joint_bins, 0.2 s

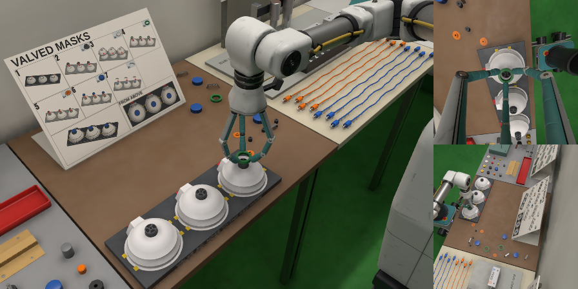R joints 72 46 -84 132 74 -93 -55, 434 -118 92, 0 -1 -100, -76 65 -1, 31, tips 0 -21 199, 19 11 199, -20 11 199. Torso joints 382. Base. Camera 11 396 719, 53 -53 -67, -71 -71 0

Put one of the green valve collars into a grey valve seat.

128 128 128 128 127 128 128 24 128 128 128 128 128 128 128 128 128 128 128 128 128
